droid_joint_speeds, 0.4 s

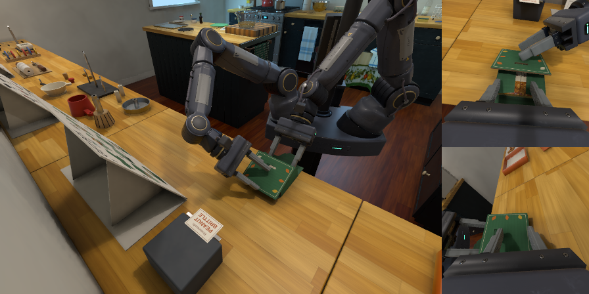R joints 44 47 39 84 11 64 -76, 518 -197 930, 4 84 -54, 85 -31 -42, 52. L joints -69 47 -21 111 -91 20 117, 429 -146 930, 67 -25 -70, -35 -94 -1, 64. Torso joints 481. Base. Camera 951 -160 1374, -74 -26 -62, -31 95 -3

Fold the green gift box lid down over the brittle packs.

[0.09, -0.11, 0.06, 0.18, 0.03, -0.24, -0.12, 0.42, 0.00, 0.01, 0.00, 0.00, -0.03, 0.00, 0.03, 0.41, -0.001, 0.000, 0.000, 0.000]
